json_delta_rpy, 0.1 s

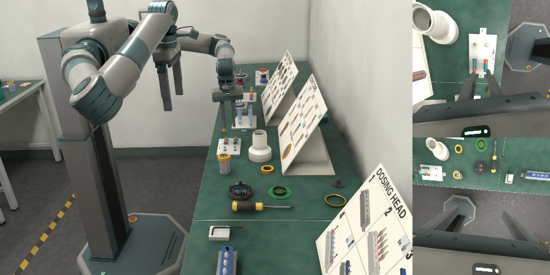R 414 -319 377, 0 0 -100, 0 -100 0, 128. L 517 106 95, 0 0 -100, -97 -25 0, 30. Base. Camera 754 -1404 780, -20 88 -44, 98 18 -9

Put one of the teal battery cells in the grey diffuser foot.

{"right": {"position": {"x": 0.1, "y": -0.4, "z": -0.2}}, "left": {"position": {"x": -2.8, "y": -2.3, "z": -5.7}, "rotation": {"roll": 0.2, "pitch": 0.1, "yaw": -1.6}}}
